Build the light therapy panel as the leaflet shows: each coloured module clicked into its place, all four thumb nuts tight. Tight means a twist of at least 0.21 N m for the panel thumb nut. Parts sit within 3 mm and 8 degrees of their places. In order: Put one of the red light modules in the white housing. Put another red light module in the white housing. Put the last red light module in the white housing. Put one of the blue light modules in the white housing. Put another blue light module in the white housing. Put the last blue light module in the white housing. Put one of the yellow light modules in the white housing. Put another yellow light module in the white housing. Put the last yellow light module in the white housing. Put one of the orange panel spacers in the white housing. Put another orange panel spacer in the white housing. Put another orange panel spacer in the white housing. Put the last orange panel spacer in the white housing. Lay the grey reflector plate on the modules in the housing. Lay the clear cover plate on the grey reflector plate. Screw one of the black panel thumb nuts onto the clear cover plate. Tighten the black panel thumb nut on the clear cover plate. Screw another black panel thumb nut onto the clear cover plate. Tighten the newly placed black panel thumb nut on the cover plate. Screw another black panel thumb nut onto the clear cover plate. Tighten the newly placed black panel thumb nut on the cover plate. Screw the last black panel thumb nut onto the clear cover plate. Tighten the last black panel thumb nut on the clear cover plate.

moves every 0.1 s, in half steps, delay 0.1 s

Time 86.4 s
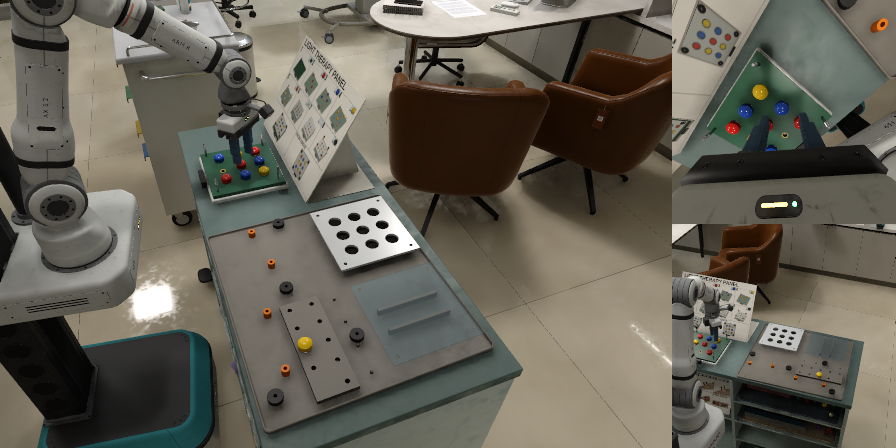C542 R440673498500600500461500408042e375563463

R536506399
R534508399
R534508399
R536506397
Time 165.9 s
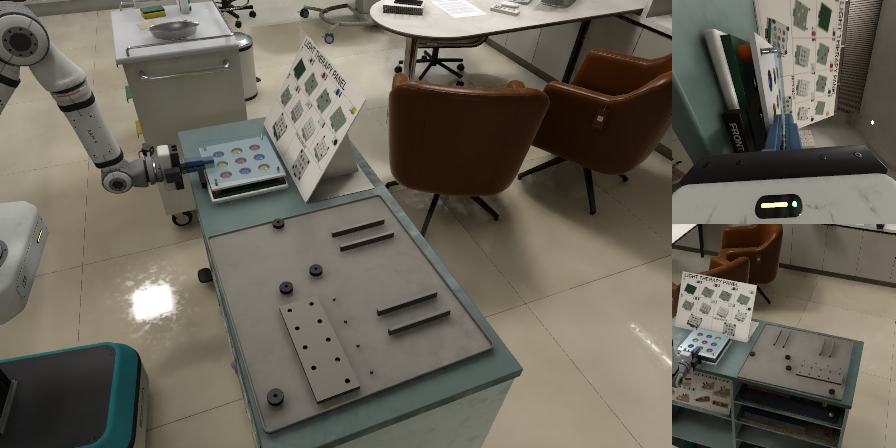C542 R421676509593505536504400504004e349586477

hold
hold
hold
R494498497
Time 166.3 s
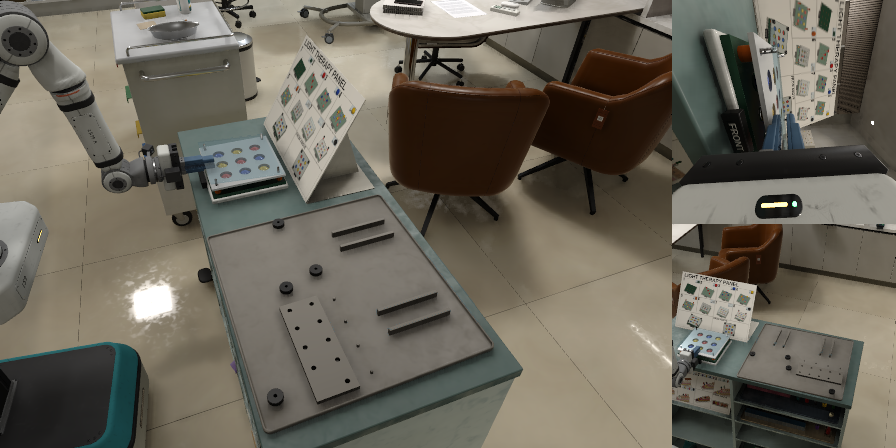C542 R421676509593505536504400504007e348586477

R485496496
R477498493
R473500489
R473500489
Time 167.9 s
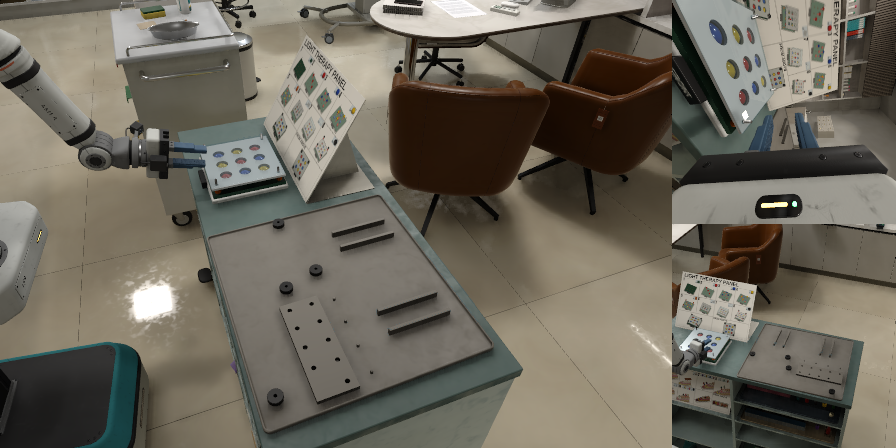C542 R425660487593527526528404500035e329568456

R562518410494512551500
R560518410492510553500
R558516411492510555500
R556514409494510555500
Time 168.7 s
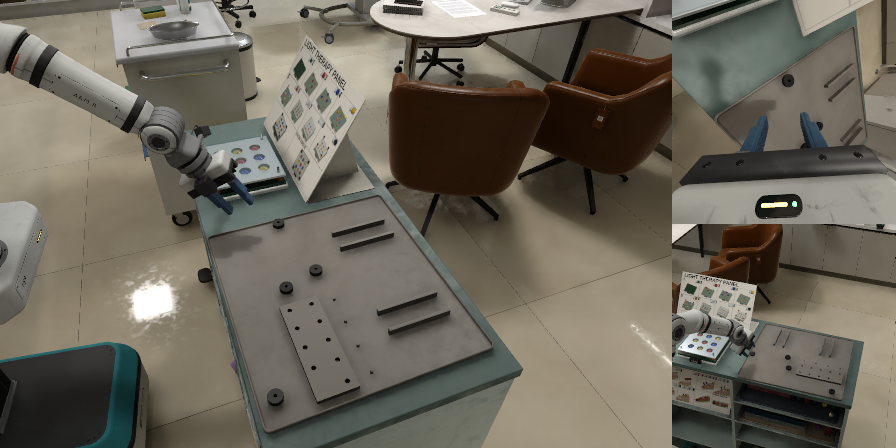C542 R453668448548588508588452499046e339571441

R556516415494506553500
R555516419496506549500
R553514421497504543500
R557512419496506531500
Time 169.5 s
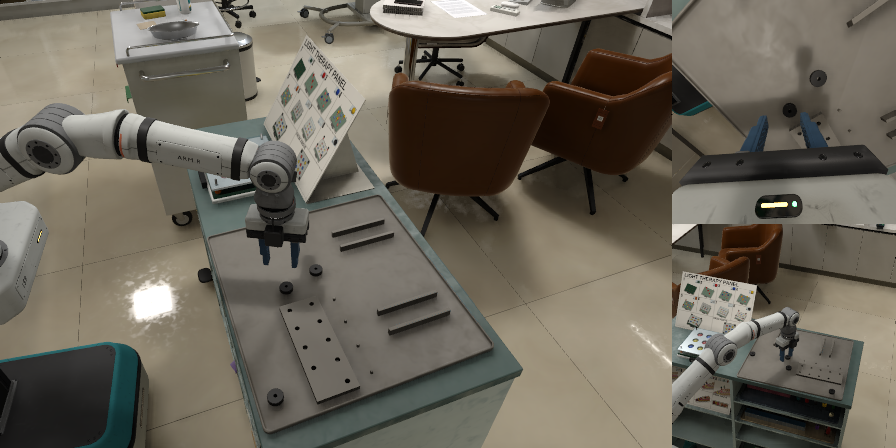C542 R477678414499600501600501491046e381612427

hold
R500500500
hold
hold
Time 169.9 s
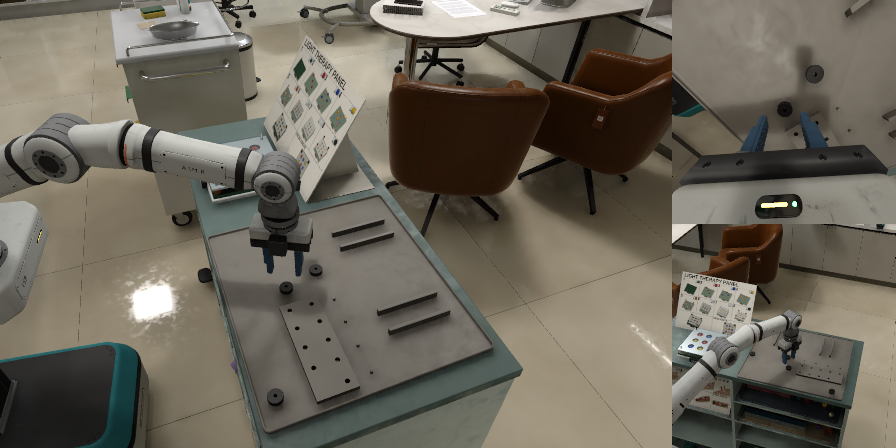C542 R478680412500600501599500490046e382616426

R500520498
R500544496
R502554496
R502546496
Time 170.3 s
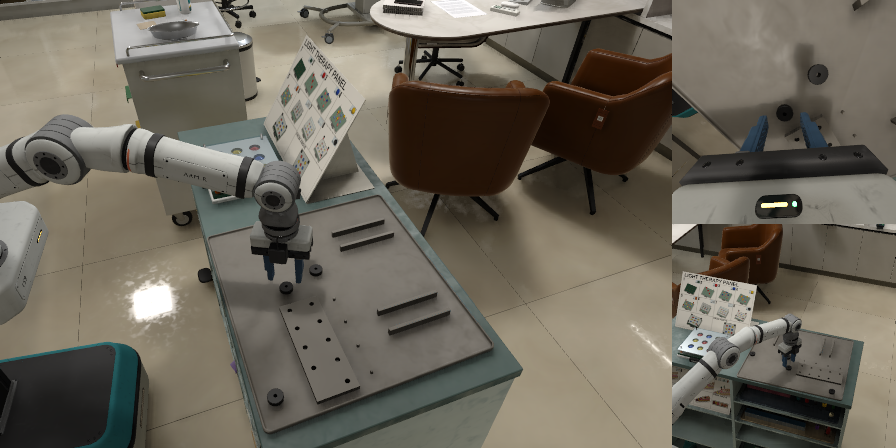C542 R478686412500600501600500490046e383617425

R500532496
R500520498500500500460
R500508500500500500460
R500502502500500500460
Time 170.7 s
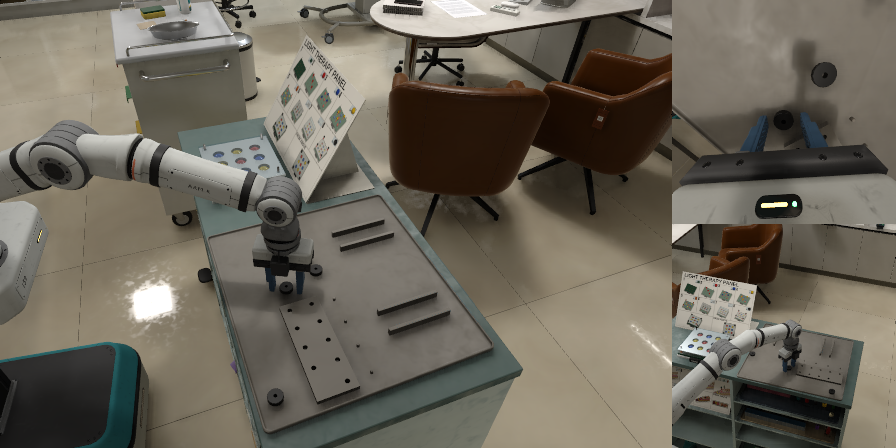C542 R478693411500600501600500490046e384619425

R498498500500500500460
R498498500500500500465
hold
R500498500
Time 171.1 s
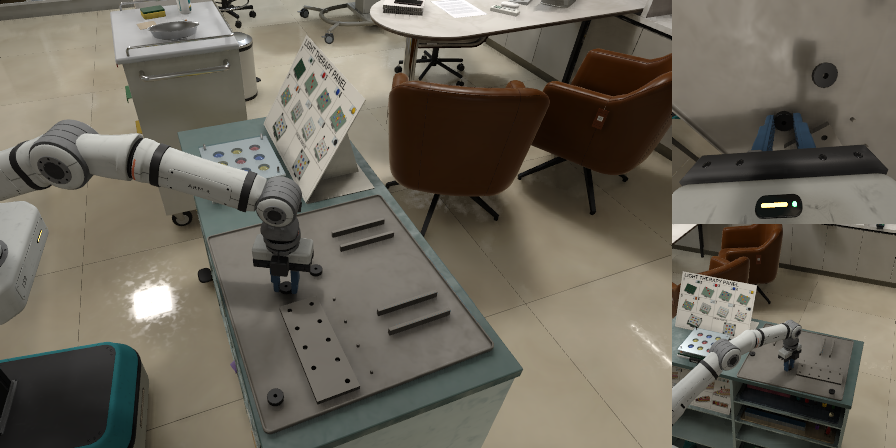C542 R478693411500600501600500490026e384619425

R502480502
R502452502
R500420504500498500500
R497402508500494500500
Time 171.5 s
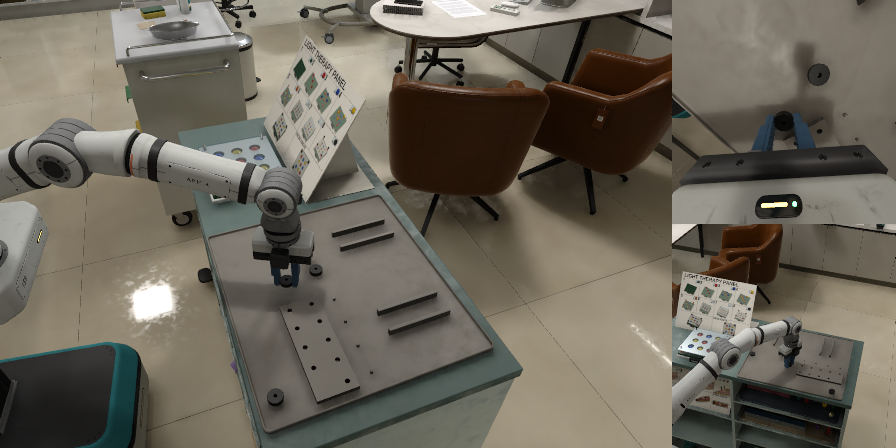C542 R479686412500600501600500490026e383618425

R494412533500482500500
R491436563500464500500
R486466586500450500500
R483488599500442500500
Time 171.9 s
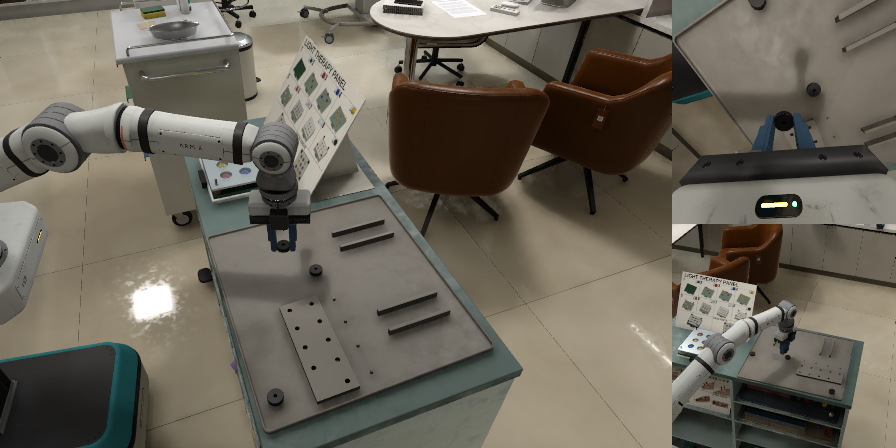C542 R478669422500600501600500510026e381613429

R484500603500440500500
R488504604500438500500
R488506606500438500500
R486504606500438500500
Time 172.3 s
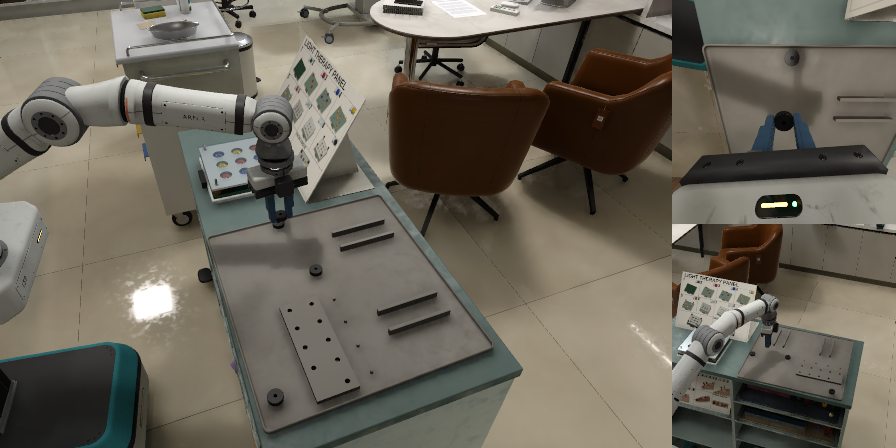C542 R474669446499600501585500553026e378606440

R485502609502438500500
R483500609502438502500
R487500608500438500500
R491504608500438500500
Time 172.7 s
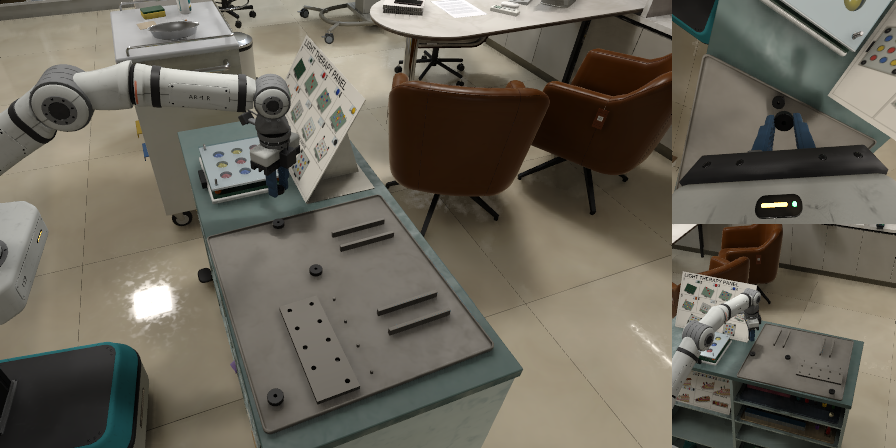C542 R470670472499600501551500586026e376606451

R492504602500438500500
R489504598502438500500
R488500590502444500500
R490498582500452500500
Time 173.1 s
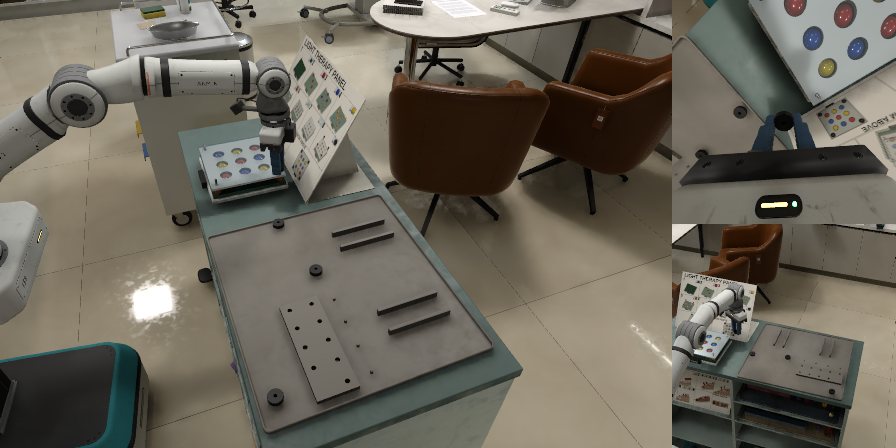C542 R467671495499600500506500600026e376610462

R494496565500464500500
R493498547500474500500
R495498525502486500500
hold
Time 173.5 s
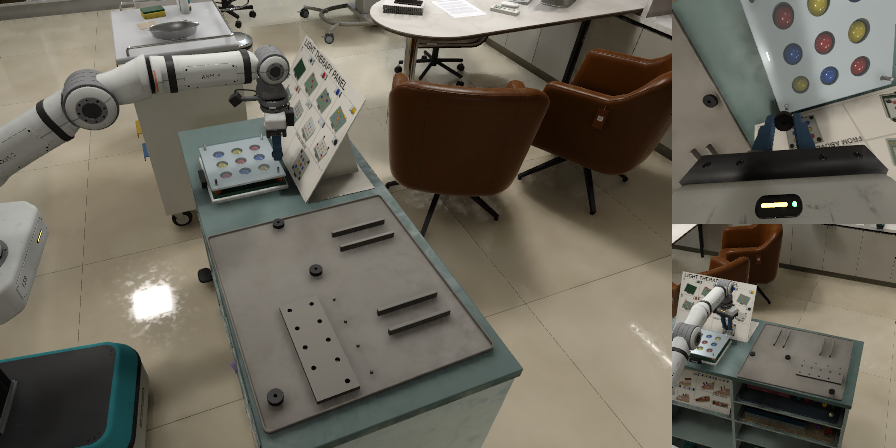C542 R464670508499600499481500598026e377616470

R500498500
hold
hold
R498510500
R496524500
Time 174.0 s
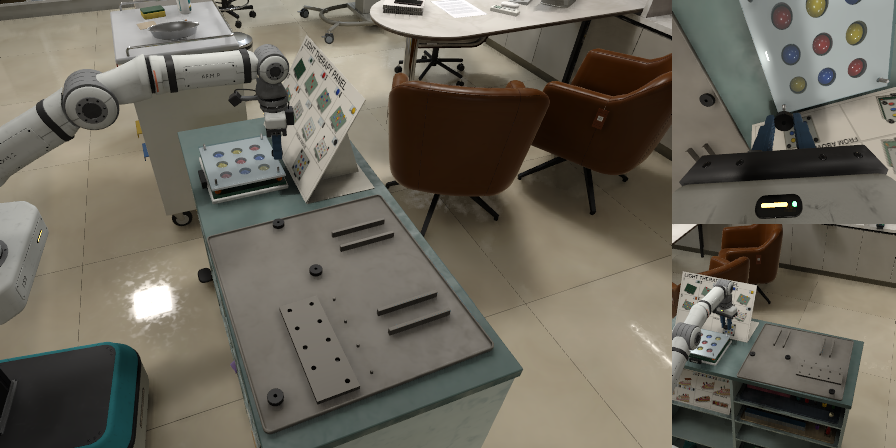C542 R464670509499600500481500598026e377616470

R496530500
R498528500
R498520500
R498514500
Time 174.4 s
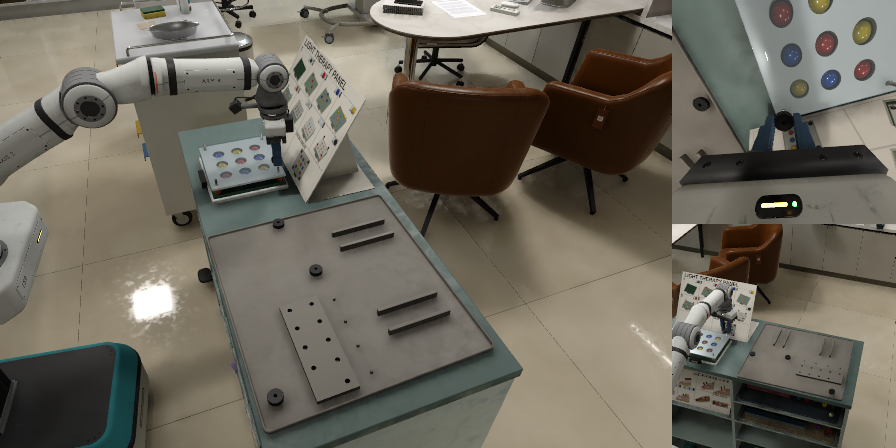C542 R463676509499600500481500598026e376615470

R498512500
R498514500
R500518500
R500522500
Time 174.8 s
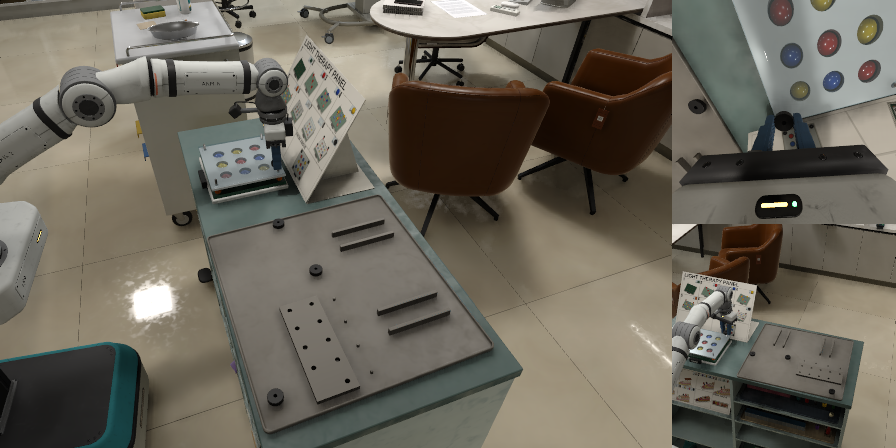C542 R463678509499600500481499598026e376615470

R500524500
hold
hold
R502508500
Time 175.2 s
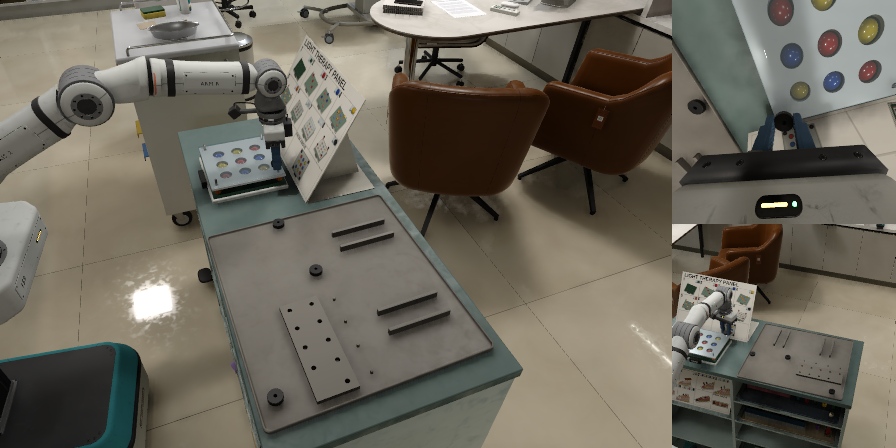C542 R463678509500600501481499598025e376614470

R502496498
R504492498
R504492500
R502498500
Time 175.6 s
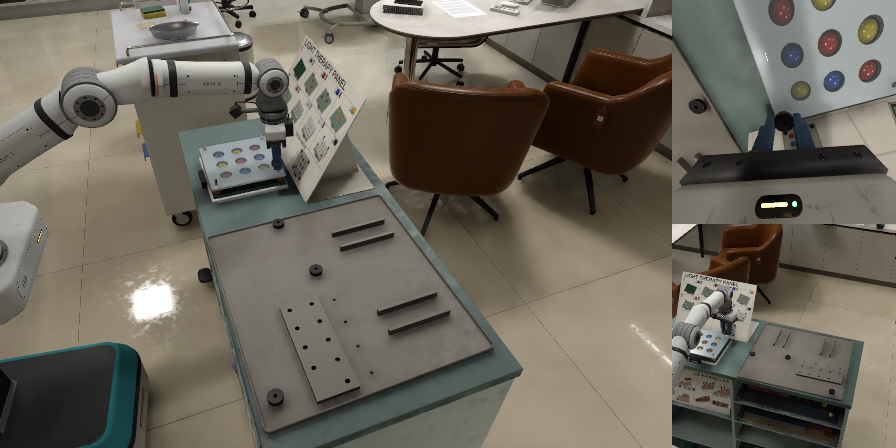C542 R463677508499600500481500598025e376615470

R502504500
R500508500
R498512500
R498516500
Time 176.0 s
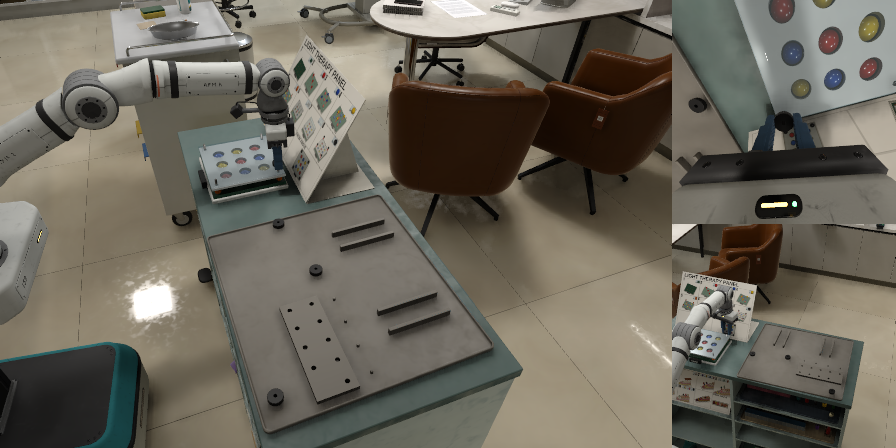C542 R464678508499600500481500598025e377616470

R500520502
R502512502
hold
hold
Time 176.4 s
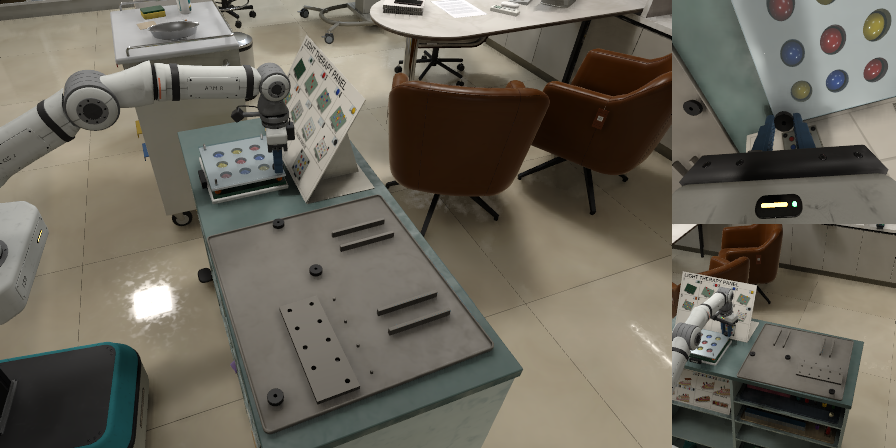C542 R464681509498600500481499598025e377617470

R500502500500546500500
R500502500500592500500
R500502500500610500500
R500502498498612500500
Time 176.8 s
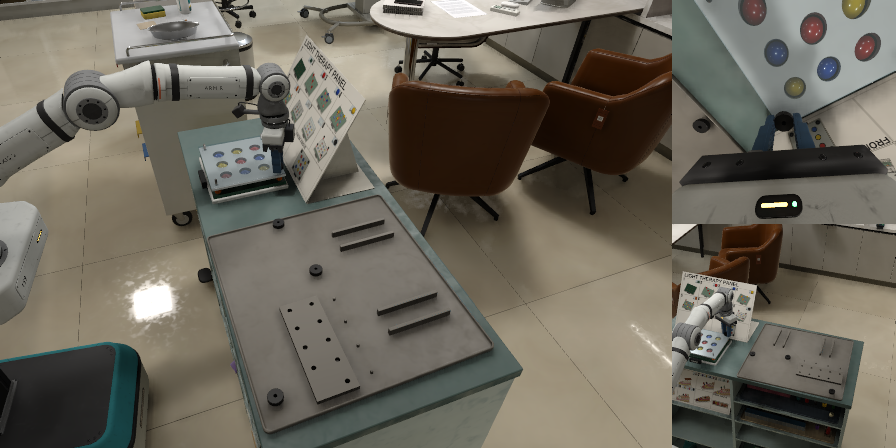C542 R465681508499600501514499599025e377617470

R498502498500612500500
R498502498500612500500
R498502498500612500500
R498502498500612500500
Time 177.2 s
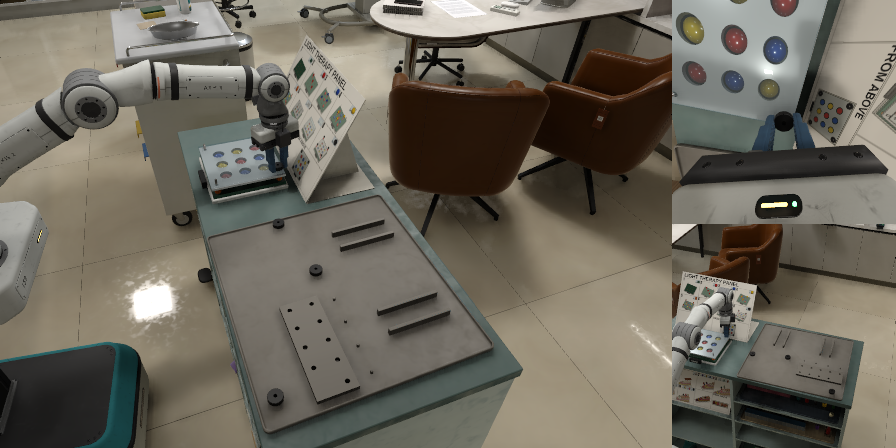C542 R467681505500600502583499556025e377616470

R496502498500612502500
R496502498500612502500
R496502498500612502500
R496502498500612502500
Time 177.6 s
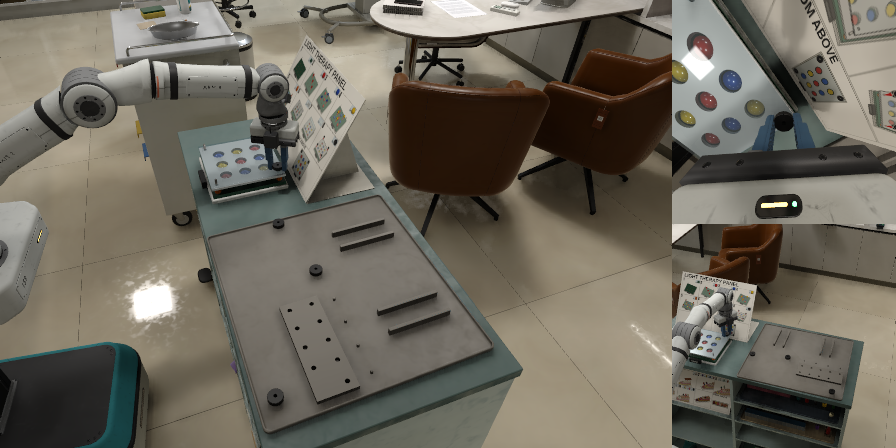C542 R466681502501600502597499476025e376615470

R496502498500614502500
R496502500500614502500
R496502500500612502500
R498502500500612502500
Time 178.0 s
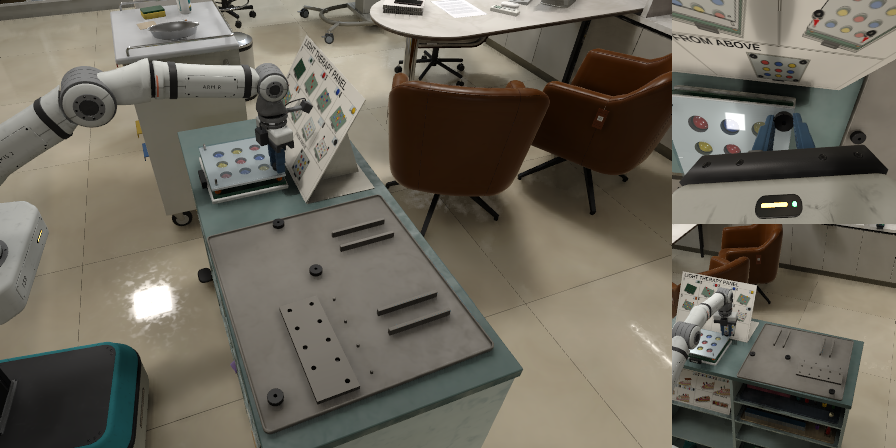C542 R463681500502600500546499411025e376615470

R498502502500612500500
R498502502500612500500
R498502502502612500500
R500502502502612500500
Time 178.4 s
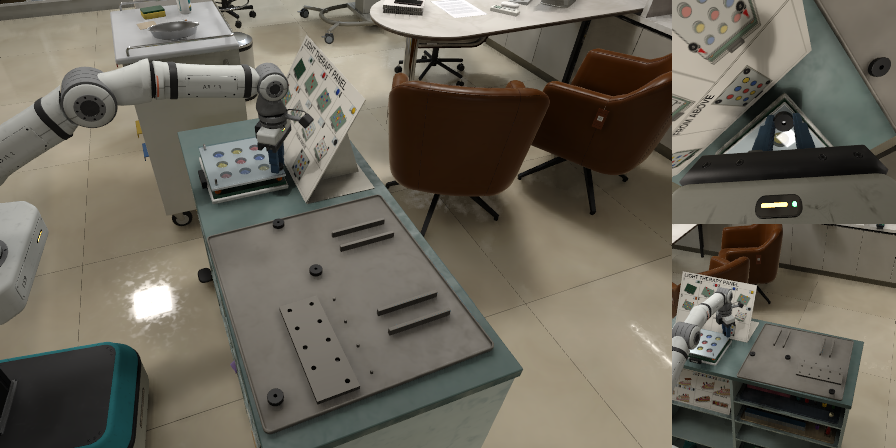C542 R460681501502600499465499406025e376615470

R500502502502612500500
R500502502500612500500
R500502502500612500500
R502500502502610500500
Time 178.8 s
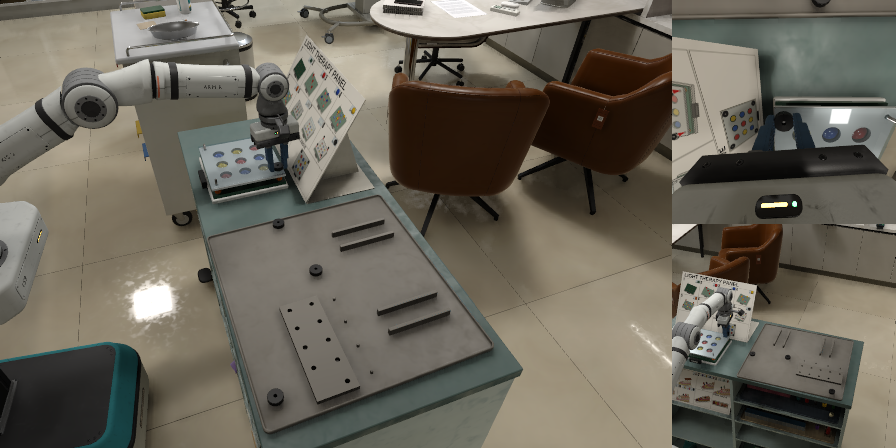C542 R459681505500600498407500463025e377616471

R500500502502610500500
R500500502500612500500
R500500502500612500500
R500500502500604498500
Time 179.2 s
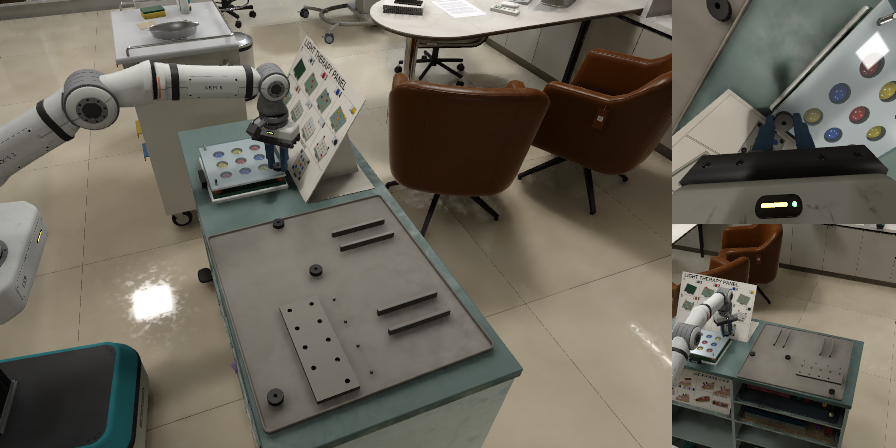C542 R460681508499600498410500544025e377617471

R500500502500564500500
R500500502500524500500
hold
hold
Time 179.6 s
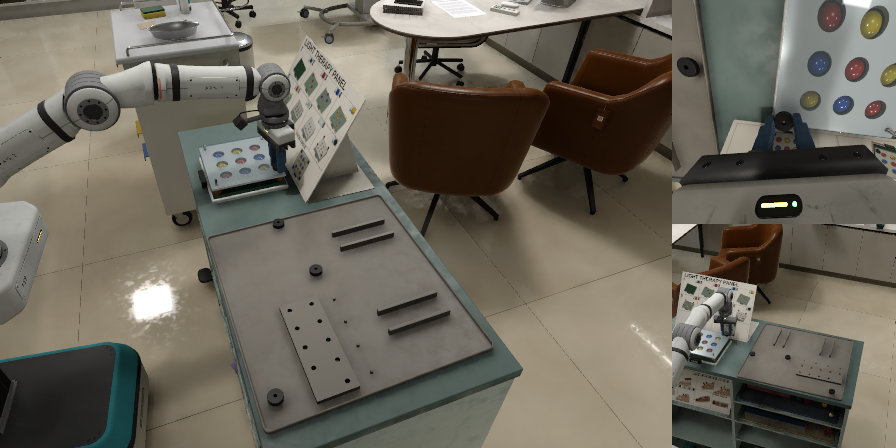C542 R462681509498600499443500582025e377617471

R500500502500498500515
R500500502500498500511
hold
hold
hold
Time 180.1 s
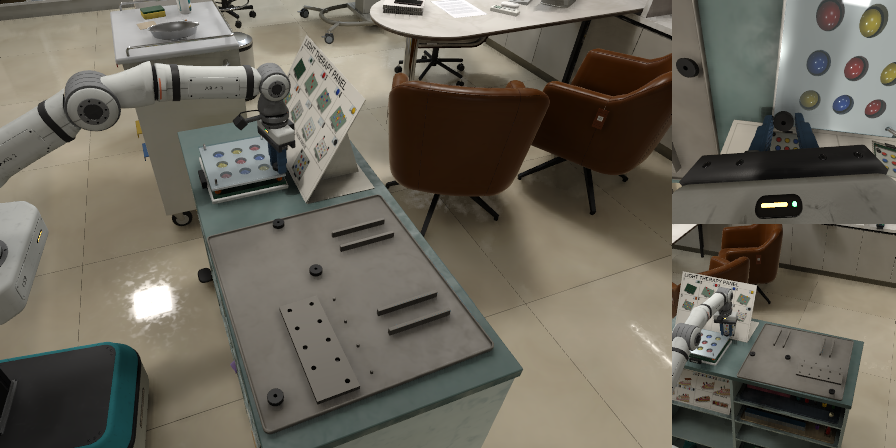C542 R462681509498600499443500582035e377617471

hold
R500500500500492500500
R498500498500454500500
R498500498500412500500
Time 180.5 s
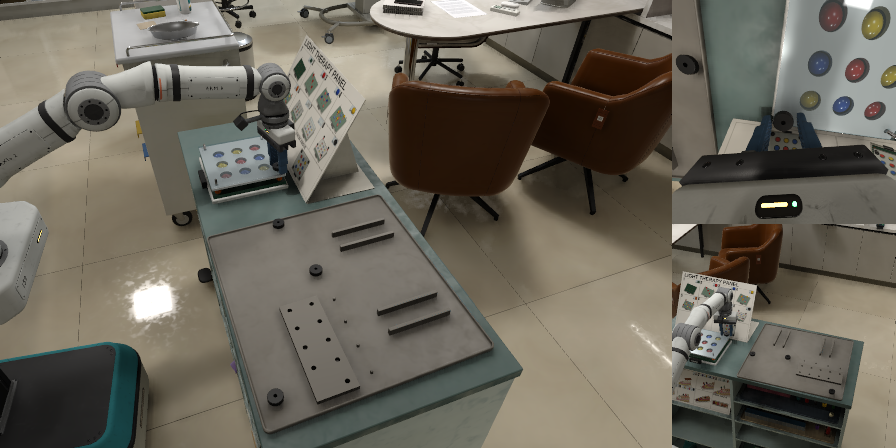C542 R462681509498600499437500578036e377617471

R498498498502392500500
R500498500502390500500
R500498500500390500500
R500500500500388500500
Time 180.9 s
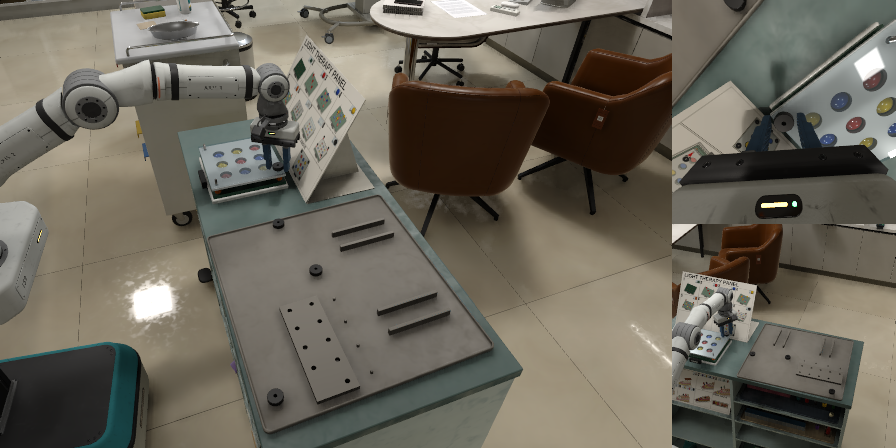C542 R459681506500600499400500499036e377616470

R500500500500388500500
R500498500500390500500
R498498500500390500500
R498498500500388500500
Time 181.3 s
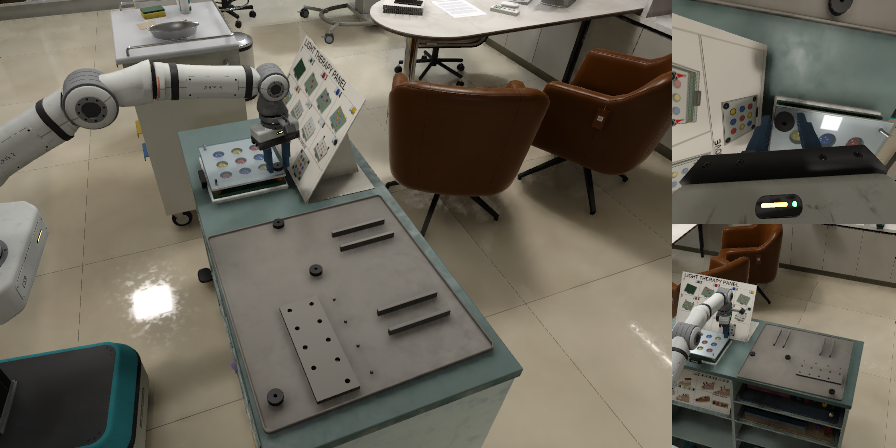C542 R459681503501600499426500433036e377616470

R500498500500388500500
R500500500500390500500
R500500500500390500500
R500498500500388500500
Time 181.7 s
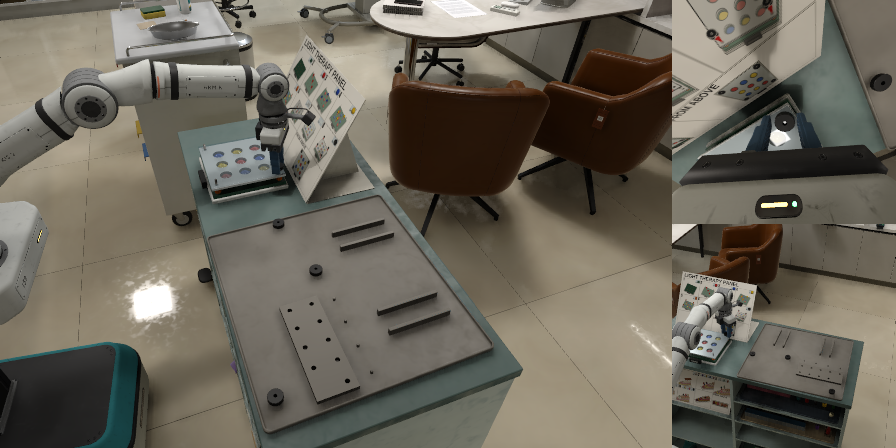C542 R462681501501600500501500400036e377616470

R500498500500388500500
R498500500500390500500
R498500500500390500500
R500500500500388500500
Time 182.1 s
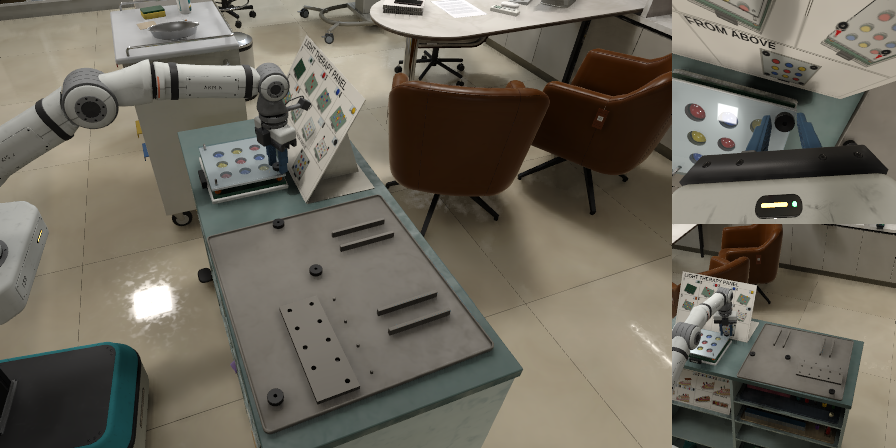C542 R465681501501600501575500434036e377616470

R500500500500388500500
R500498498500390500500
R500496498500390500500
R500498498500388500500
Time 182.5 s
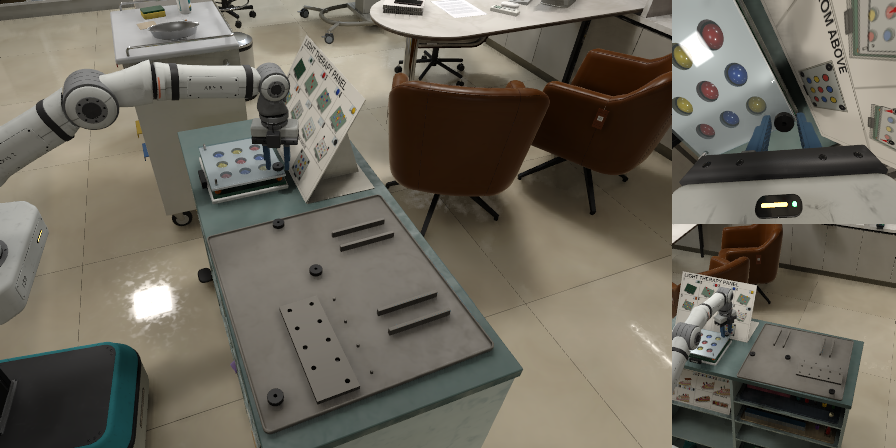C542 R467680504500600502599500511036e377616470

R500500500500388500500
R500498500500390498500
R498500500500390498500
R498500500500396500500
